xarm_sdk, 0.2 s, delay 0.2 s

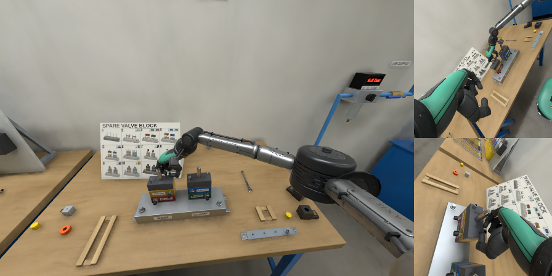R 548 85 164, 1 -1 -100, 42 91 0, 6, tips 18 34 107, 18 65 108, 7 44 74, -10 40 66, -21 39 60. L 271 328 446, 0 0 -100, -86 51 0, 12, tips 17 -28 106, 17 -67 108, 6 -44 74, -10 -40 66, -21 -39 59. Base. Camera 115 -10 599, 85 -10 -52, -11 -99 1
right.set_servo_cartesian([548.0, 85.3, 164.2, -179.9, 0.6, 155.3])
right.set_gripper_position(52)
right.move_thumb(18.2, 33.8, 106.5)
right.move_index(17.7, 65.4, 107.8)
right.move_middle(6.5, 44.0, 74.4)
right.move_ring(-9.9, 40.0, 65.9)
right.move_little(-21.4, 38.8, 59.8)
left.set_servo_cartesian([270.6, 328.4, 446.3, -180.0, -0.1, -120.4])
left.set_gripper_position(108)
left.move_thumb(17.2, -27.9, 106.2)
left.move_index(17.2, -66.6, 108.0)
left.move_middle(6.3, -43.5, 74.0)
left.move_ring(-9.8, -40.2, 65.7)
left.move_little(-21.0, -38.7, 59.3)
base.move(0.0, 0.0, 0.0)

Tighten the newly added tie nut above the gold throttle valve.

right.set_servo_cartesian([547.0, 83.1, 163.0, -179.8, 0.6, 125.8])
right.set_gripper_position(0)
right.move_thumb(20.2, 51.6, 95.0)
right.move_index(21.9, 45.6, 97.3)
right.move_middle(6.6, 44.0, 69.7)
right.move_ring(-9.9, 40.0, 61.8)
right.move_little(-20.4, 39.8, 55.7)
left.set_servo_cartesian([270.4, 328.5, 446.2, -180.0, -0.1, -120.4])
left.set_gripper_position(109)
left.move_thumb(17.1, -27.8, 106.2)
left.move_index(17.1, -66.3, 108.0)
left.move_middle(6.0, -43.7, 74.6)
left.move_ring(-10.0, -40.0, 65.3)
left.move_little(-20.7, -38.8, 59.3)
base.move(0.1, 0.0, 0.0)
